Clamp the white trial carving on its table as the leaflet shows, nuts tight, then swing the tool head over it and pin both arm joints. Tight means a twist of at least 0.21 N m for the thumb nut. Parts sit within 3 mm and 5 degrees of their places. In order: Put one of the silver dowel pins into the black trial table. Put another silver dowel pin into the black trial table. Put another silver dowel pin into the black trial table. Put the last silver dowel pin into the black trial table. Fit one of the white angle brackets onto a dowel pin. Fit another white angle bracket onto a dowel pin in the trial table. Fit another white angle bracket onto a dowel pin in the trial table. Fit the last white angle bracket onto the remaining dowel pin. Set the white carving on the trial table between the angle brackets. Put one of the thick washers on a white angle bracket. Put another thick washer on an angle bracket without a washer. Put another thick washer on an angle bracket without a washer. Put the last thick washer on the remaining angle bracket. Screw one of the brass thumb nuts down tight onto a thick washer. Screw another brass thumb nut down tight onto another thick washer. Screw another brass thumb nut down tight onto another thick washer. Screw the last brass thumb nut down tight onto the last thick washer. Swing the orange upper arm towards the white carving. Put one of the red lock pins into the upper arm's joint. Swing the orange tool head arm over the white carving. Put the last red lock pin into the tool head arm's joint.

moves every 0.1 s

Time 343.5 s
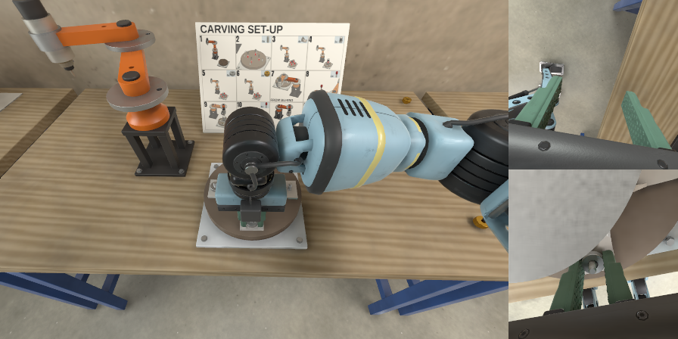C550 R497600299500600500600500498023e574547295 L379565260500600500502500600068e356526187 E500550

hold
R500501500500500500516
hold
hold
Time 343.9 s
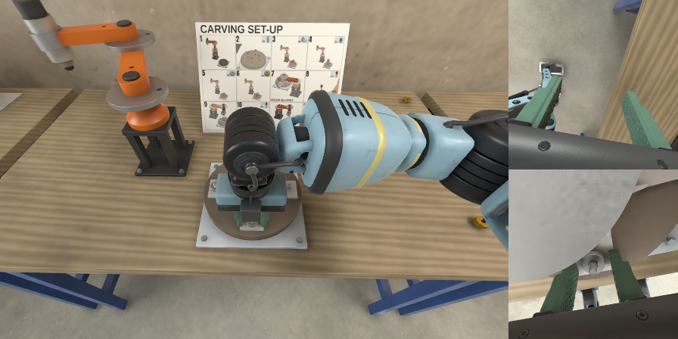C550 R497600299500600501600500498039e574547295 L379565260500600500502500600068e356526187 E500550

hold
R500499500
R500489500
R502478501
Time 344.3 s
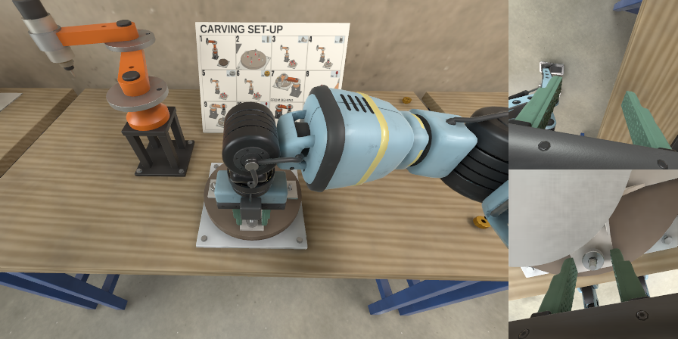C550 R497596299500600501600500498039e574546295 L379565260500600500502500600068e356526187 E500550

R513472507500502500500
R526473514500504500500
R538480520500505500500
R545489524500506500500
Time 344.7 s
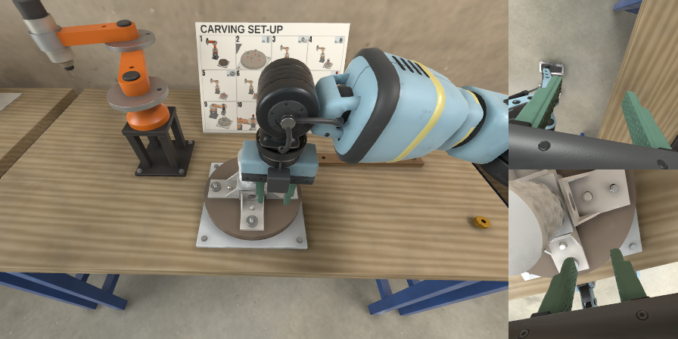C550 R510586306500600501600500492039e583541293 L379565260500600500502500600068e356526187 E500550

R547495525500507500500
R547497525500507500500
R548499525500507499500
R548500525500508499500
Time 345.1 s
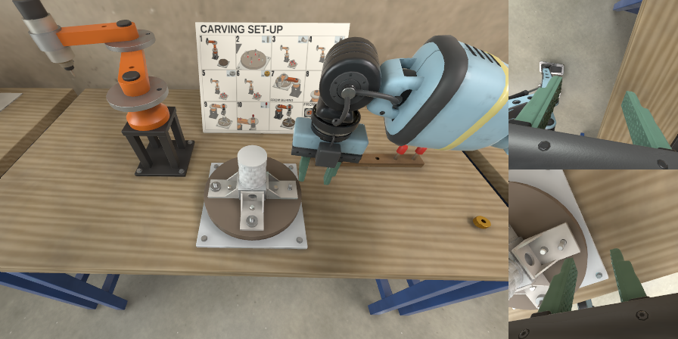C550 R531585317500600501598500481039e599540287 L379565260500600500502500600068e356526187 E500550

R547500525500508500500
R548500525500507500500
R548501525500507500500
R547502525500507499500
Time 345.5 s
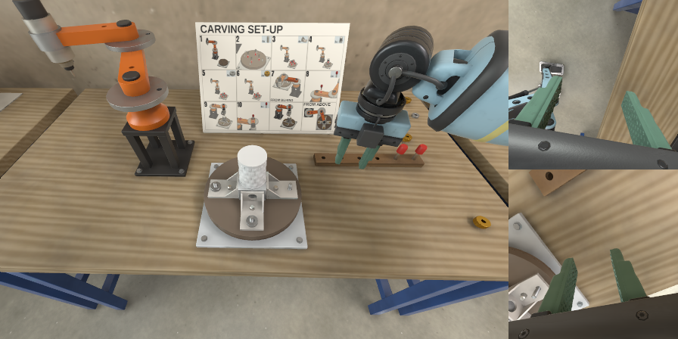C550 R552585328500600500595500470039e610541280 L379565260500600500502500600068e356526187 E500550

R547502525500507499500e515495489
R546503524500507500500
R539507520501506500500
R530509516501504500500
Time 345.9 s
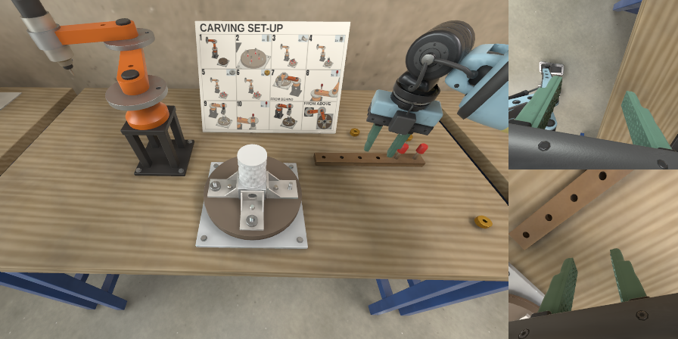C550 R570587338500600501592500461039e616539276 L379564260500600500502500600068e356526187 E500550

R516507509
R504502503500501499500
R500500500
hold
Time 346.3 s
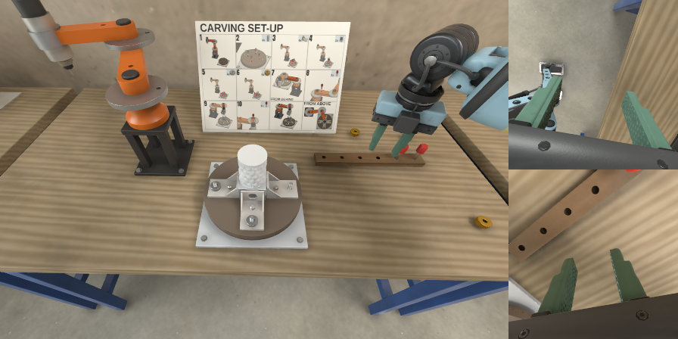C550 R573588339500600500592500460039e616540276 L379565259500600500502500600068e356526187 E500550

B501500500
B505496500
B513490500
B523484501
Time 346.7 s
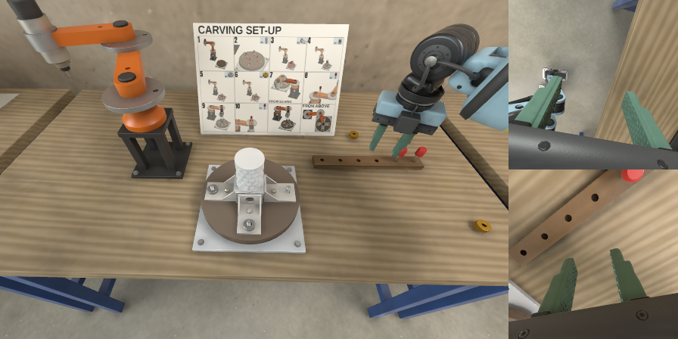C550 R573587340501600501592500460039e616540275 L379565260500600500502500600068e356526187 E500550

B532478501
B538473500
B543470500
B547468501
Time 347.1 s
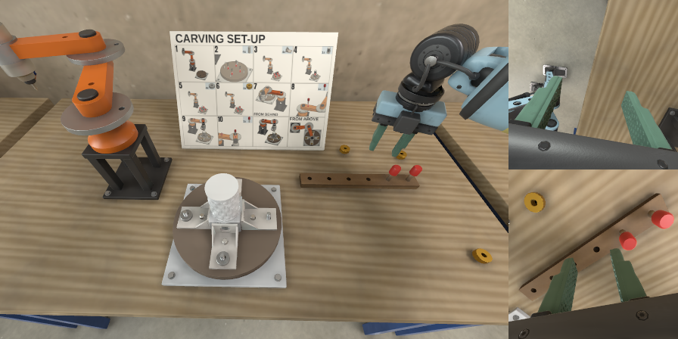C550 R573588339501600501592500460039e615540273 L379565260500600500502500600068e354526185 E500550

B548467501
B548467501
B545468501
B540471501
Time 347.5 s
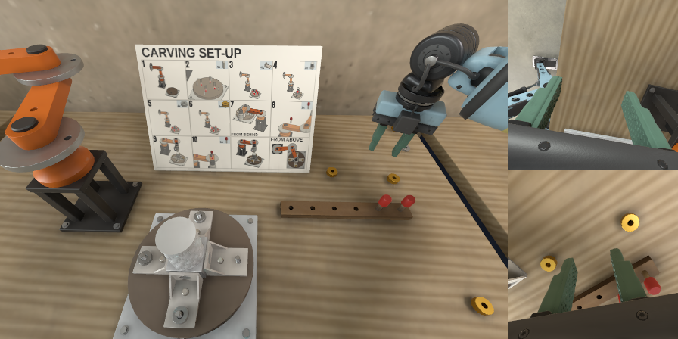C550 R573588339500600500592500460039e614540273 L379565259500600500502500600068e354526185 E500550

B534476501
B527481500
B519487500
B509494500
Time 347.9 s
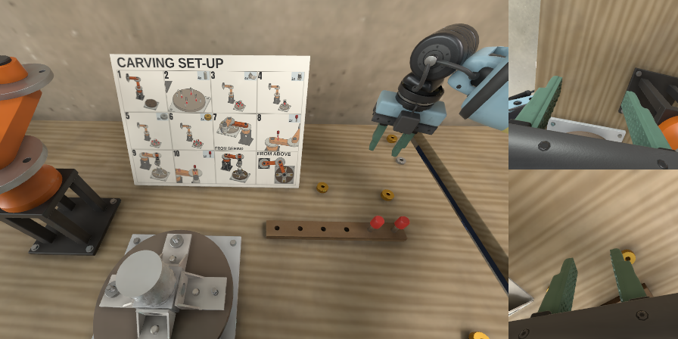C550 R573588339500600500592500460039e615540274 L379564259499600500502500600068e355526186 E500550

hold
hold
hold
hold
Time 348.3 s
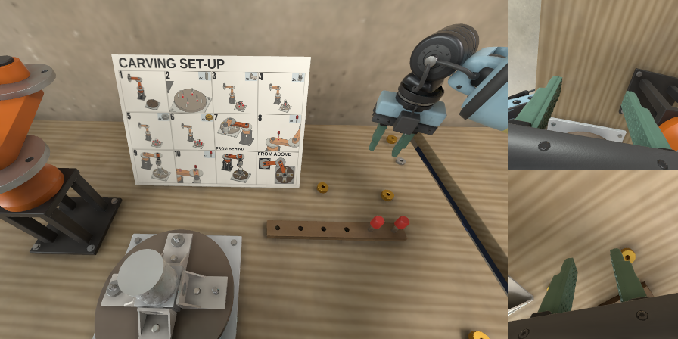C550 R573588339501600500592500460039e616540276 L379565260500600500502500600068e356526188 E500550

hold
hold
hold
hold
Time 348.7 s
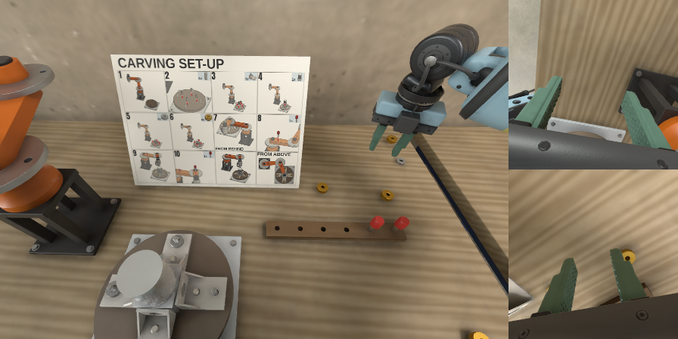C550 R573588339501600500592500460039e616540276 L379565259500600500502500600068e356526187 E500550

R502501501
R512506505500502500500
R523512511500503500500
R532517515500504500500
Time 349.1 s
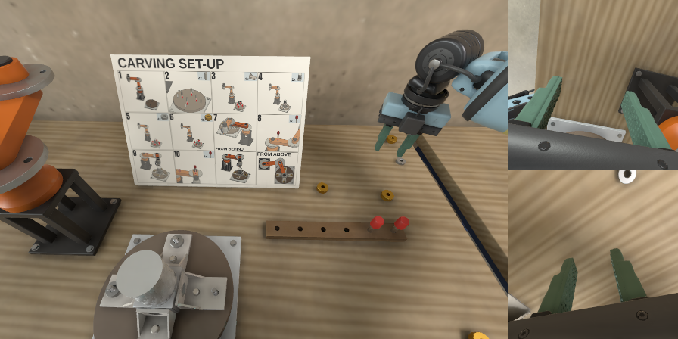C550 R580591343500600500590500457039e617541275 L379565259500600500502500600068e356526187 E500550

R537520517500505500500
R540521518500506500500
R538522517500506500500
R530521514501504500500
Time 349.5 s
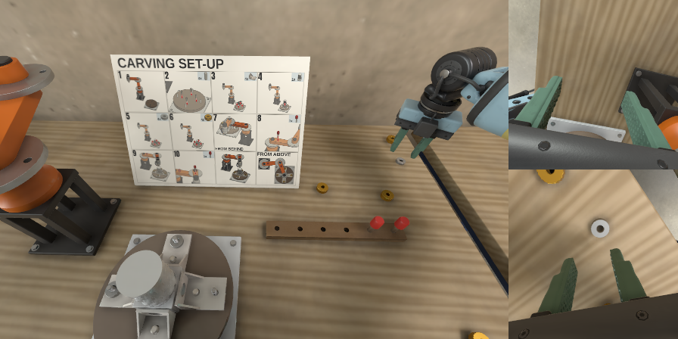C550 R596601350500600500586500450039e616544275 L379565259500600500502500600068e356526187 E500550

R521519510501503500500
R511511505
hold
hold
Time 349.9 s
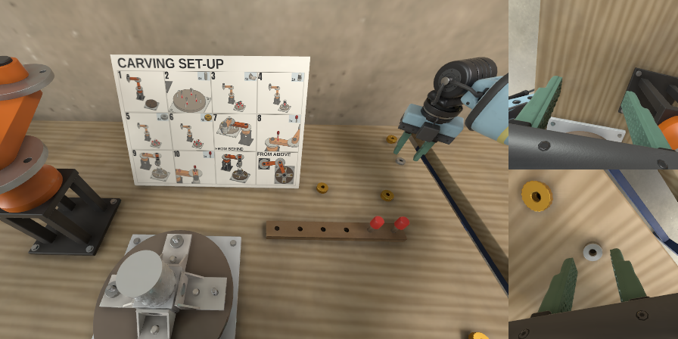C550 R600605352500600500586500448039e615546276 L379565259500600500502500600068e356526187 E500550

hold
R500500501
R500504501
R500511500500499500500
R500516500500498500500
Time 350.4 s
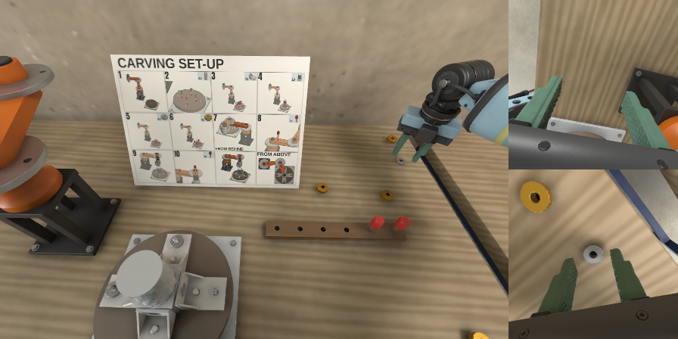C550 R601607352500600500586500449039e615547276 L379565259500600500502500600068e356526187 E500550

R499516500
R499511500
R500505500
hold
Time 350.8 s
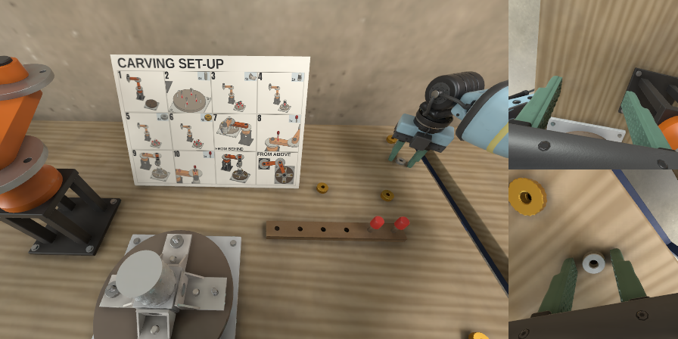C550 R600612352500600500586500450039e614549276 L379565259500600500502500600068e356526187 E500550

hold
R500500500500500500462
hold
hold
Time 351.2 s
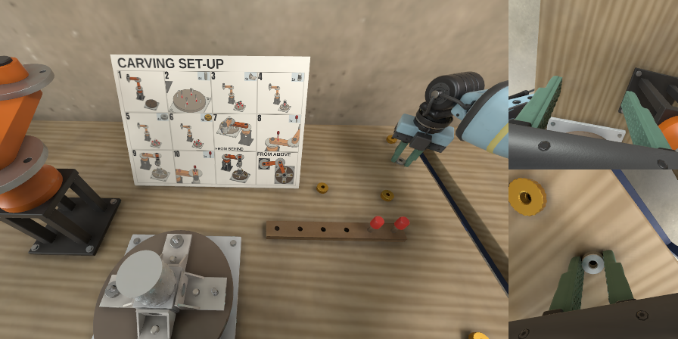C550 R600612352500600501586500450024e614549276 L379565259500600500502500600068e356526187 E500550

hold
R499497499
R493486495500497500500
R485475489500493500500
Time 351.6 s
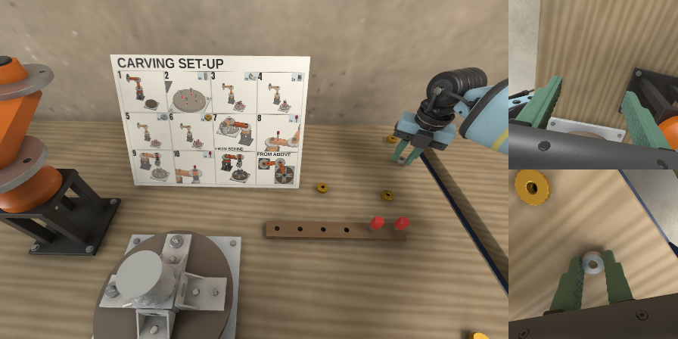C550 R598608351500600501588500453023e615548275 L379565259500600500502500600068e356526187 E500550

R472475481500489500500
R462481473500485500500
R457487469499483500500
R456491468499483500500e505495496
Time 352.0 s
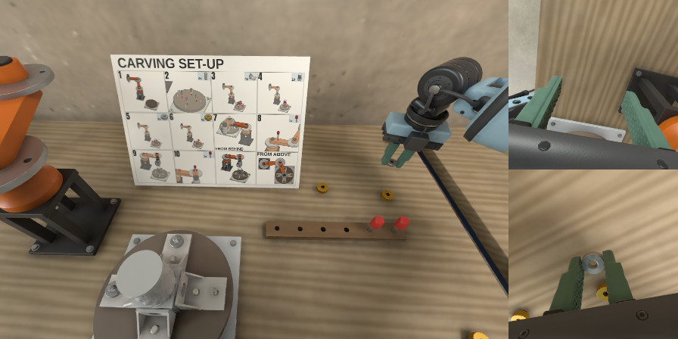C550 R582600339501600501596500474023e620545272 L379565259500600500502500600068e356526187 E500550

R455493468499482500500e501495500
R454494467499482501500
R454495467499482501500
R455496468499482500500
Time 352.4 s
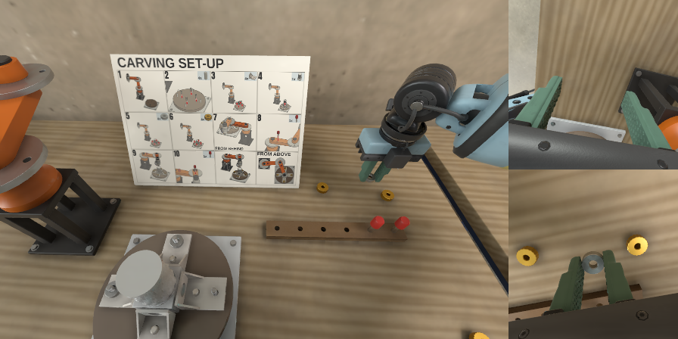C550 R562597324501600501600499501023e620544272 L379564259500600500502500600068e356526187 E500550

R455496468500482500500
R455495468500482501500
R455495468499482501500
R454495468499482500500e478498518
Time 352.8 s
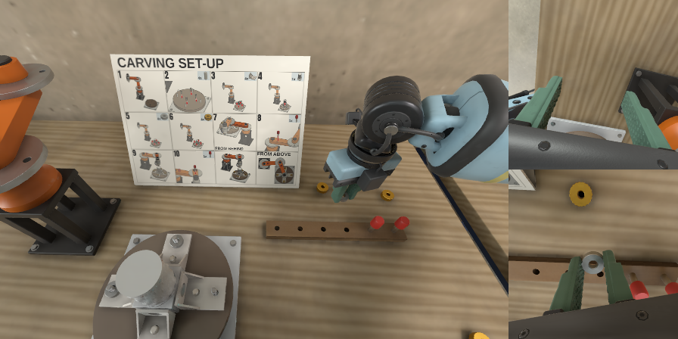C550 R542595310500600501596500528023e614545277 L379564259500600500502500600068e356526187 E500550

R454495468500482500500e475497519
R455495468500483500500e470498520
R456495468499483500500
R456495468499482500500
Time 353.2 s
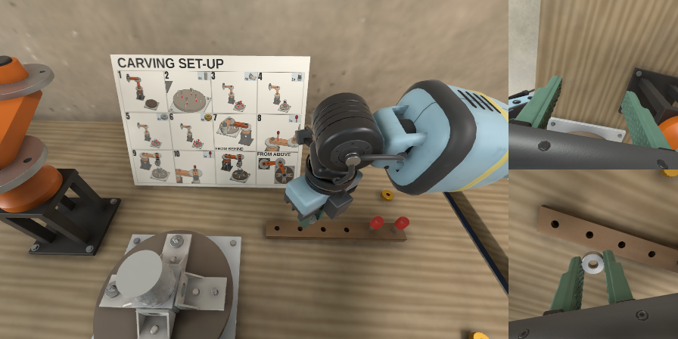C550 R522593296501600501585499553023e601544286 L379565259500600500502500600068e356526187 E500550

R455495468500482501500
R455495468500482501500
R455495468500482500500
R455496467500482500500
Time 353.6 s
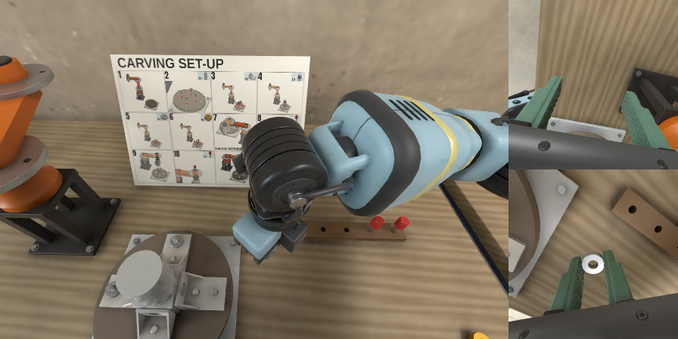C550 R502591282501600501567499574023e581544294 L379565259499600500502500600068e356526187 E500550

R455497468499483500500
R457498469499483501500
R463502473500485501500
R471506479500488501500
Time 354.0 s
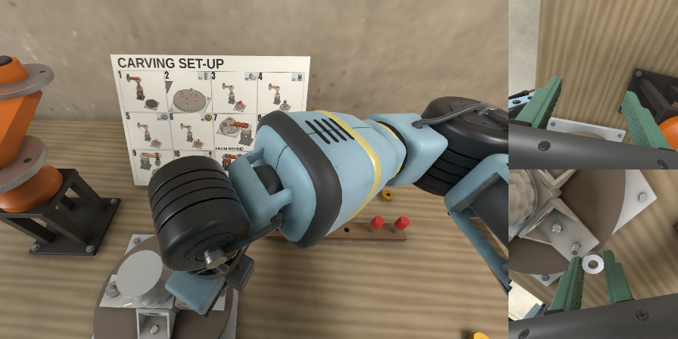C550 R485592269500600501547499588023e559544296 L379565259500600500502500600068e356526187 E500550

R484505489500494500500
hold
R500500500
hold
hold
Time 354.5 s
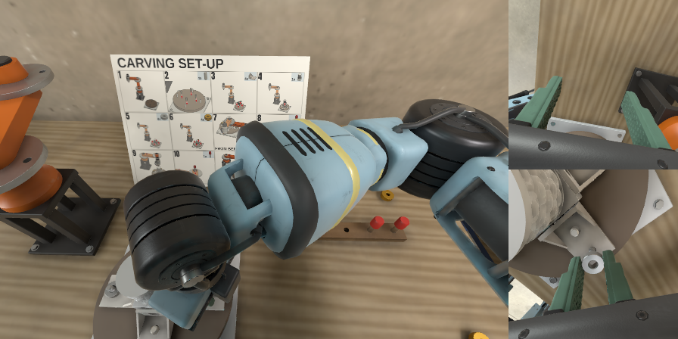C550 R482593267500600501544499590023e553544296 L379565259500600500502500600068e356526187 E500550

R500503500
R499506500
R499508500
R500509500500499501500
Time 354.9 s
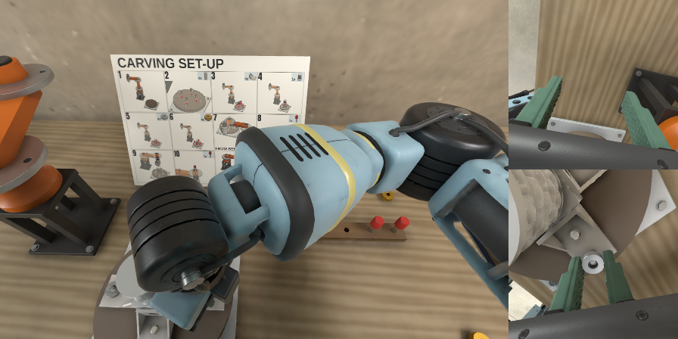C550 R482595267500600501544499590023e553546296 L379565259500600500502500600068e356526187 E500550

R500512500
R500513500
R500508500
hold
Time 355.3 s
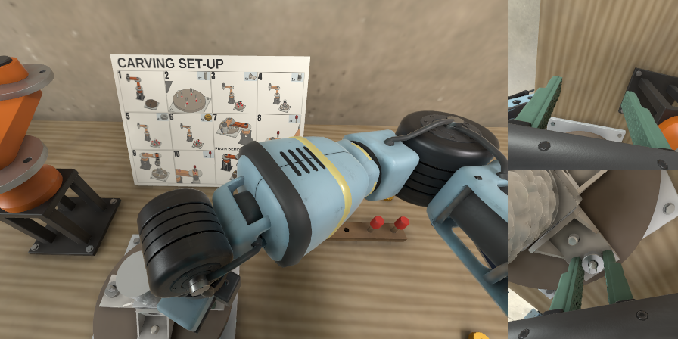C550 R482599267500600501544499590023e554548295 L379565259500600500502500600068e356526187 E500550

hold
R500502501500500500517
hold
hold
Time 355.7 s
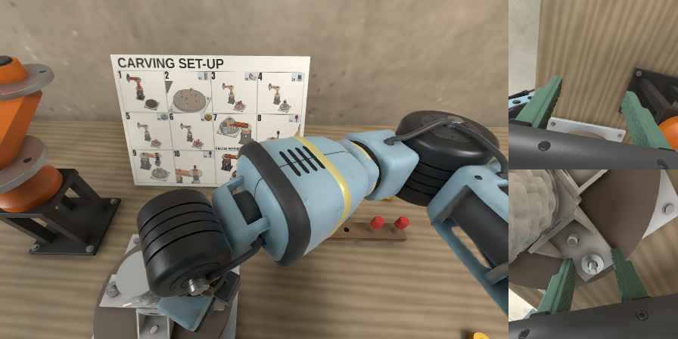C550 R482599267500600501544499590040e554548295 L379565259500600500502500600068e356526187 E500550

hold
R500495500
R500484500e499489501
R506475504e506483502
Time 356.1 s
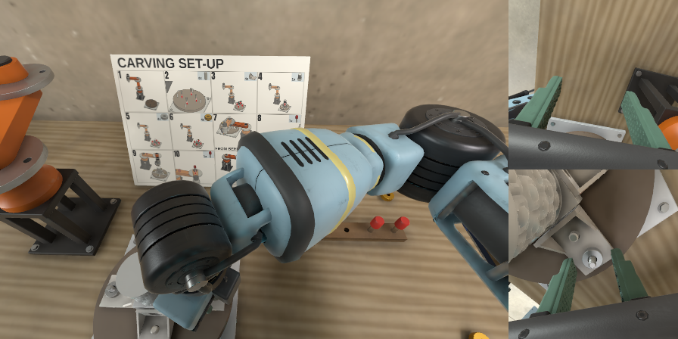C550 R482594267500600501544499590040e554546296 L379565259500600500502500600068e356526187 E500550

R516472511e517482502
R526478520499502500500
R535489529499503500500
R539498534500507500500
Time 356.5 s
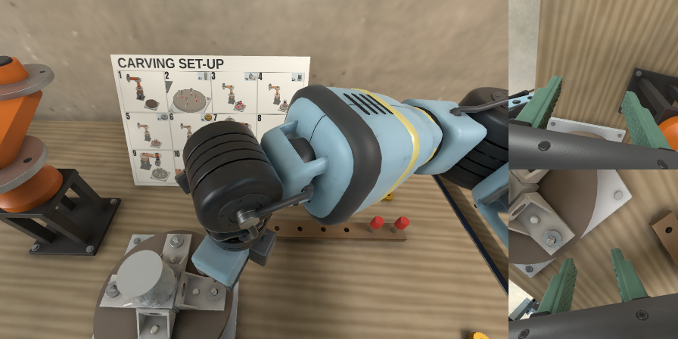C550 R495587278499600500547500588040e567541296 L379565259500600500502500600068e356526187 E500550

R538500536500511500500
R537500537500514499500
R536501538500516499500
R535501539500517500500
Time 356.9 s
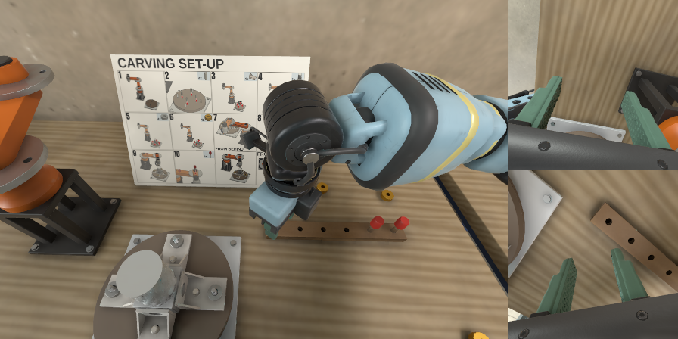C550 R511587294500600500565500576040e586541292 L379565259500600500502500600068e356526187 E500550

R534500538500518500500
R533500538500518500500
R532500537501518500500
R533500537501518499500
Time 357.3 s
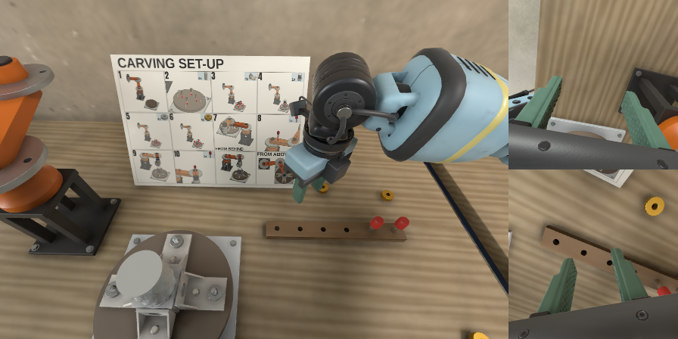C550 R526587311499600501584500555040e598542288 L379565259500600500502500600068e356526187 E500550

R533500538500518499500
R532501538500518500500e513496493
R532502537501518500500
R533504537501518500500
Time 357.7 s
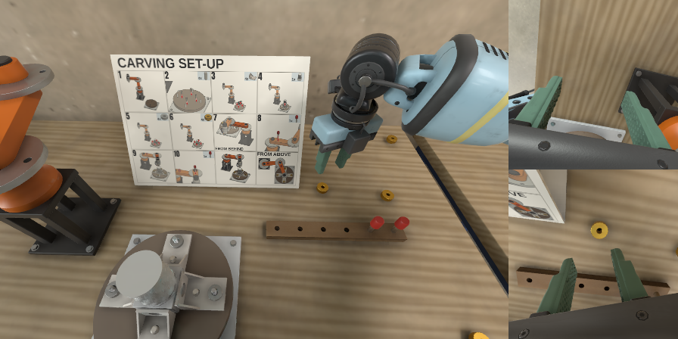C550 R540587327499600501596500530040e604541284 L379565259500600500502500600068e356526187 E500550

R532507537500518500500
R529511532500516499500
R522516524501512499500
R513515515501507500500
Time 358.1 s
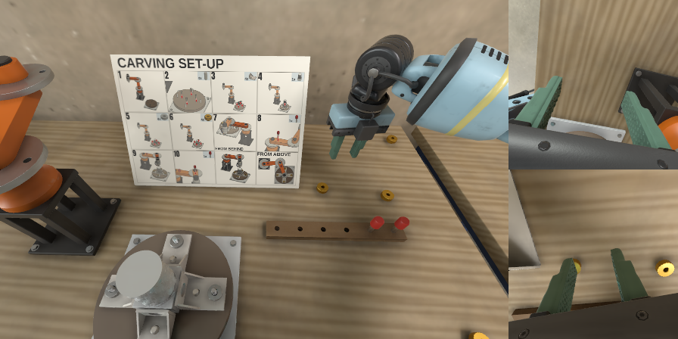C550 R551593340500600501600500508040e605542284 L379565259500600500502500600068e356526187 E500550

R505508507
hold
hold
hold
hold
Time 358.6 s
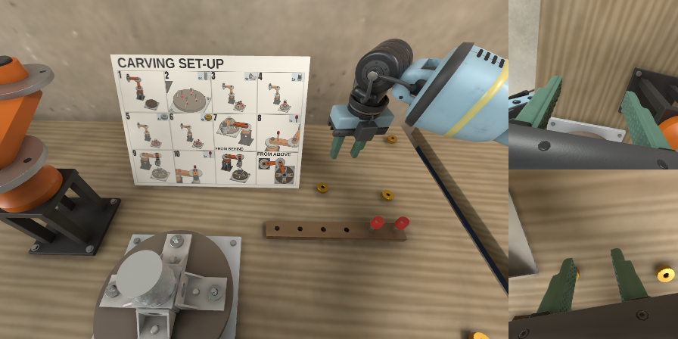C550 R552594341500600501600500508040e605543284 L379565259500600500502500600068e356526187 E500550

B500498500
B502493500
B506485500
B508478500
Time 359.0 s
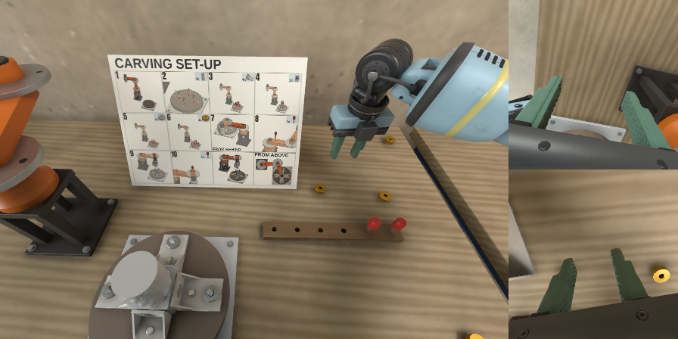C550 R552594341500600501600500508040e605543284 L379565260500600500502500600068e357526188 E500550

B510472500
B511469499
B511469499
B510471500
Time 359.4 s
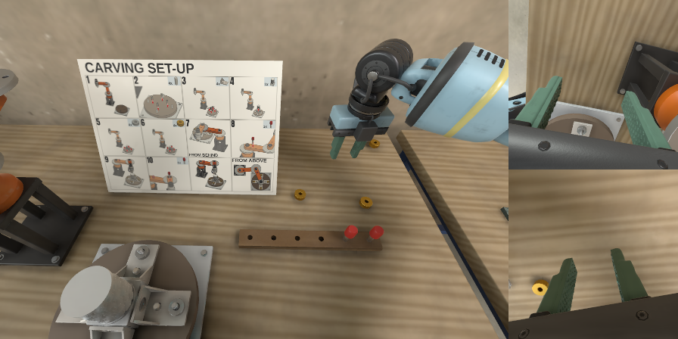C550 R552594341500600501600500508040e604543284 L379564259500600500502500600068e356526187 E500550

B509475500
B507481500
B504487500
hold
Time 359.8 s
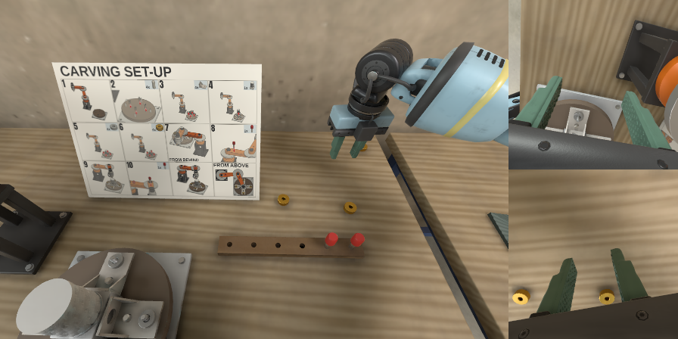C550 R552594341499600501600501508040e604543284 L379564259499600500502500600068e356526187 E500550

hold
hold
hold
hold
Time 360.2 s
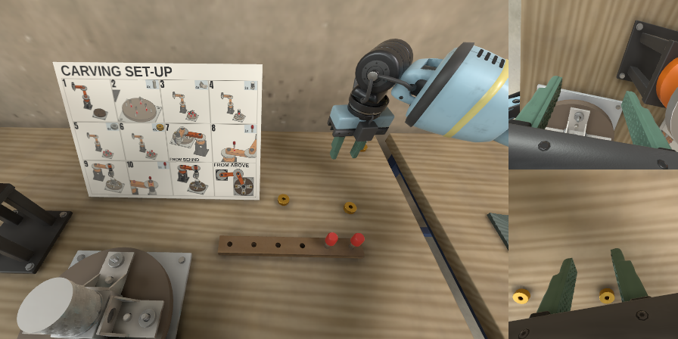C550 R552594341500600501600500508040e605543284 L379565259500600500502500600068e356526187 E500550

hold
hold
hold
R510502510500504500500
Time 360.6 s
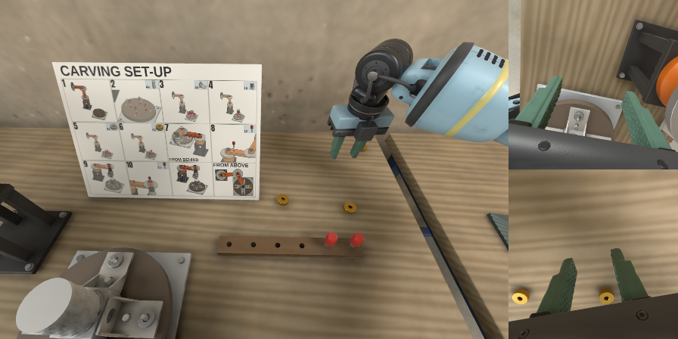C550 R552594342500600501600500507040e605543284 L379565259500600500502500600068e356526187 E500550

R521505521500509500500
R528507529500512500500
R531508533500514500500
R533510534500514500500
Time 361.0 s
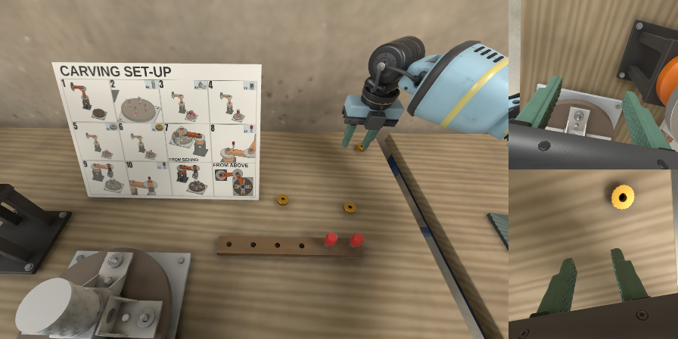C550 R565597355499600500599501488040e602544285 L379565259500600500502500600068e356526187 E500550

R532511532500514499500
R526513527500512499500
R519513520500508500500
R511508511501504500500
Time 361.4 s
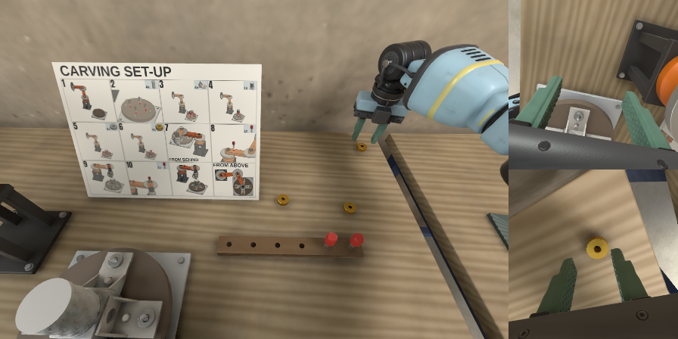C550 R575602365499600500596501473040e593545289 L379565259500600500502500600068e356526187 E500550

hold
hold
R500500500500500499500
hold
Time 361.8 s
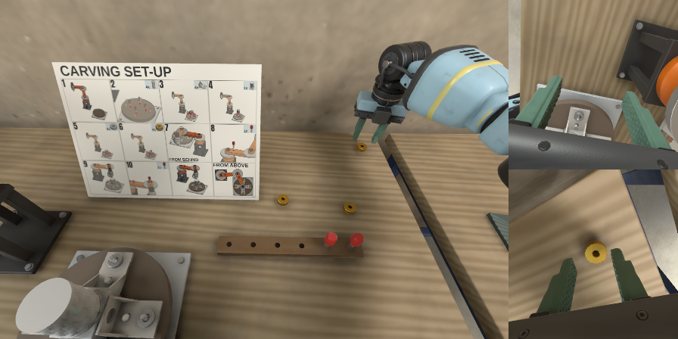C550 R576602365500600500596500472040e593546290 L379565259500600500502500600068e356526187 E500550

hold
R500507499500499500500
R501515498
R502518497500499500500
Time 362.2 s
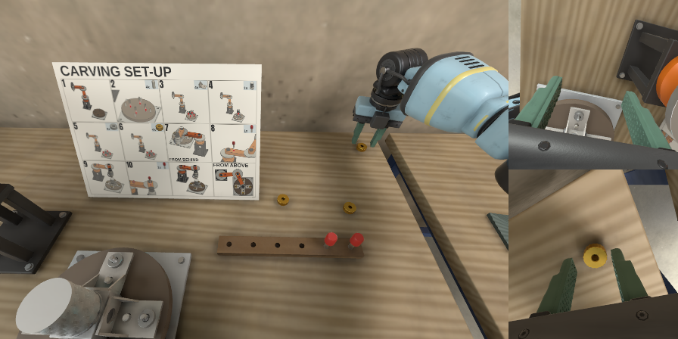C550 R576607365500600500596500473040e593547290 L379565259500600500502500600068e356526187 E500550

R501515499
R500508500
hold
R500500500
hold
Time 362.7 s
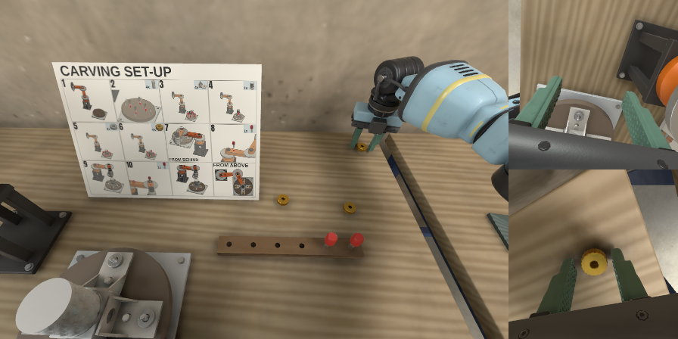C550 R576610365500600500597500474040e593549289 L379565259500600500502500600068e356526187 E500550

R500500500500500500460
hold
hold
hold
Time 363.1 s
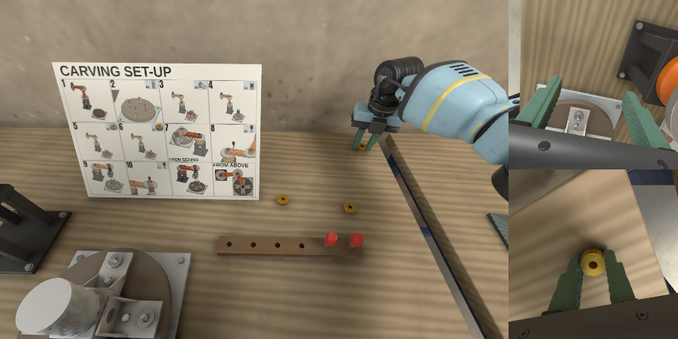C550 R576610365500600500597500474026e593549289 L379565259500600500502500600068e356526187 E500550

R499498499
R491490493500497500500
R481481486500494500500
R470479478500490500500
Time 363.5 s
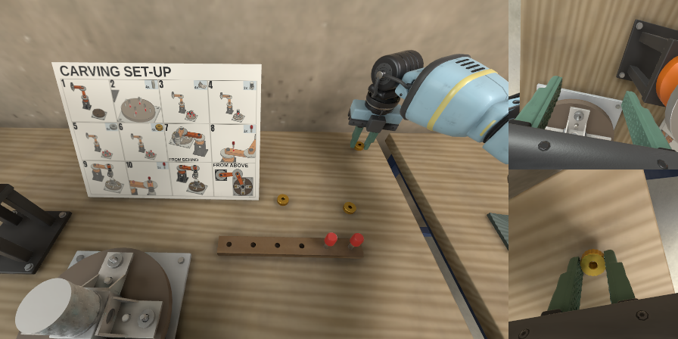C550 R570604360500600501598500480026e596547288 L379565259500600500502500600068e356526187 E500550

R462481472500488501500
R458483469499487501500
R457485468499487500500
R457486469499487500500
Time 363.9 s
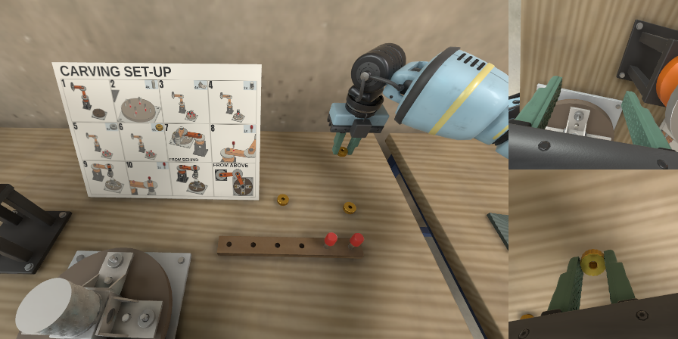C550 R552597347500600501600500500026e601545286 L379565259500600500502500600068e356526187 E500550

R458486469499486501500
R457486468500486501500
R457486468500487500500
R457486469499487500500
